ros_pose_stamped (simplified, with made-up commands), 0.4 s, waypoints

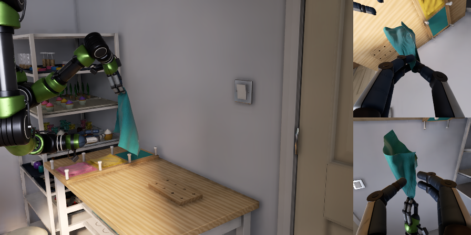R 437 -8 1018, 98 19 -1, -19 98 0, 22, tips 0 -20 145, 12 19 147, -12 19 147. L 550 -8 1191, 38 7 -92, 59 75 30, 0, tips 0 5 146, 12 -3 147, -12 -5 148. Base. Camera -136 -1302 1383, 59 78 -21, 80 -61 -3
right_pose: {position: {x: 0.4368, y: -0.0077, z: 1.0183}, orientation: {x: -0.070, y: 0.708, z: 0.068, w: 0.700}}
right_gripper: {position: 0.0216}
right_thumb: {thumb_x: 0.0000, thumb_y: -0.0201, thumb_z: 0.1454}
right_index: {index_x: 0.0115, index_y: 0.0186, index_z: 0.1468}
right_middle: {middle_x: -0.0115, middle_y: 0.0186, middle_z: 0.1469}
left_pose: {position: {x: 0.5497, y: -0.0077, z: 1.1914}, orientation: {x: 0.341, y: 0.919, z: 0.102, w: 0.168}}
left_gripper: {position: 0.0000}
left_thumb: {thumb_x: 0.0000, thumb_y: 0.0050, thumb_z: 0.1457}
left_index: {index_x: 0.0115, index_y: -0.0032, index_z: 0.1467}
left_middle: {middle_x: -0.0115, middle_y: -0.0054, middle_z: 0.1480}
base: {forward: 0.0000, left: 0.0000, turn_left: 0.000}

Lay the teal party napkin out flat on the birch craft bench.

right_pose: {position: {x: 0.4483, y: 0.0030, z: 1.0225}, orientation: {x: -0.055, y: 0.704, z: 0.053, w: 0.706}}
right_gripper: {position: 0.0220}
right_thumb: {thumb_x: 0.0000, thumb_y: -0.0201, thumb_z: 0.1452}
right_index: {index_x: 0.0115, index_y: 0.0187, index_z: 0.1471}
right_middle: {middle_x: -0.0115, middle_y: 0.0187, middle_z: 0.1472}
left_pose: {position: {x: 0.5491, y: -0.0177, z: 1.1907}, orientation: {x: 0.292, y: 0.936, z: 0.111, w: 0.161}}
left_thumb: {thumb_x: 0.0000, thumb_y: -0.0071, thumb_z: 0.1403}
left_index: {index_x: 0.0115, index_y: 0.0064, index_z: 0.1424}
left_middle: {middle_x: -0.0115, middle_y: 0.0062, middle_z: 0.1431}
base: {forward: 0.0000, left: -0.0004, turn_left: 0.000}
